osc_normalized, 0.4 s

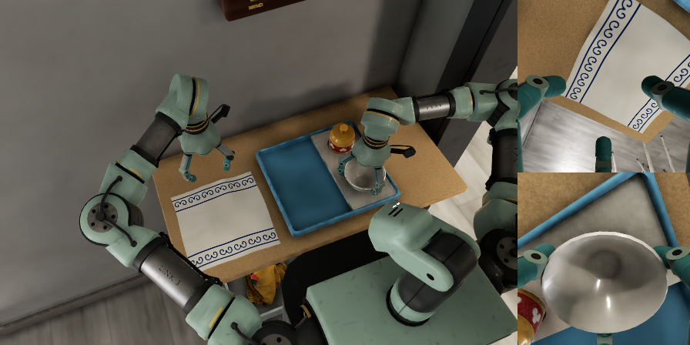R 413 -184 54, 0 1 -100, -50 86 1, 97, tips 0 -57 146, 47 29 147, -48 29 147. L 524 209 170, 0 0 -100, -50 -87 0, 81, tips 0 48 147, 42 -24 147, -42 -24 147. Base. Camera -74 246 1006, 53 -15 -84, -35 -94 -5

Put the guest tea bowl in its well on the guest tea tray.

[0.000, 0.000, 0.000, 0.000, 0.000, 0.000, -0.65, 0.000, -0.057, 0.001, 0.063, 0.031, 0.002, -0.048, 0.025, 0.000, 0.000, 0.000, 0.000, 0.000, 0.000, 0.000, -0.15, 0.000, 0.000, 0.000, 0.000, 0.000, 0.000, 0.000, 0.000, 0.000, 0.000, 0.000, 0.000]
